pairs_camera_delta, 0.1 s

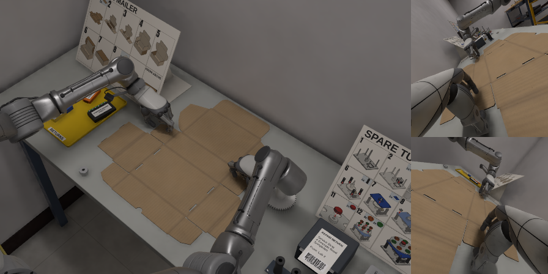R 106 138 1445, -13 51 85, -62 -71 33, 27, tips 15 21 122, 17 81 123, 7 47 80, -11 43 71. L -146 -27 1586, 18 71 68, -84 -25 49, 27, tips 15 -21 122, 17 -81 123, 7 -46 80, -11 -43 71. Base. Camera 1202, 0 -65 -76

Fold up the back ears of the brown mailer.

R: position x=-5 y=-1 z=+4 rotation rx=+0.0 ry=+0.0 rz=+0.1 grip=+1 thumb thumb_x=+0 thumb_y=-1 thumb_z=+1 index index_x=+0 index_y=-1 index_z=+0 middle middle_x=+0 middle_y=+0 middle_z=+0 ring ring_x=+0 ring_y=+0 ring_z=+0 | L: position x=+5 y=+4 z=-1 rotation rx=-0.1 ry=-0.1 rz=-0.1 grip=+1 thumb thumb_x=+0 thumb_y=+1 thumb_z=+1 index index_x=+0 index_y=+1 index_z=+0 middle middle_x=+0 middle_y=+0 middle_z=+0 ring ring_x=+0 ring_y=+0 ring_z=+0 | base forward=+0 left=+0 turn_left=+0.0
